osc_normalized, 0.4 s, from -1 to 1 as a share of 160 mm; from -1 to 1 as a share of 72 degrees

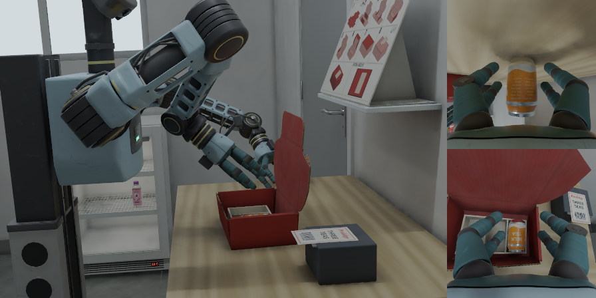R 383 -40 145, 73 -11 -67, 6 -97 23, 58, tips 19 -37 131, 19 37 131, -19 37 131, -19 -37 131. L 511 343 38, 35 -61 -71, 86 50 0, 69, tips 19 43 131, 19 -43 131, -19 -43 131, -19 43 131. Base. Camera 263 -1207 433, 5 98 -18, 100 -6 -5

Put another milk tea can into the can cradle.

[0.000, 0.000, 0.000, 0.000, 0.000, 0.000, -0.03, 0.000, 0.000, 0.000, 0.000, 0.000, 0.000, 0.000, 0.000, 0.000, 0.000, 0.000, 0.000, -0.009, 0.001, 0.005, 0.000, 0.000, 0.000, 0.22, 0.000, -0.080, 0.000, 0.000, 0.082, 0.000, 0.000, 0.070, 0.000, 0.000, -0.069, 0.000, 0.000, 0.000, 0.000]
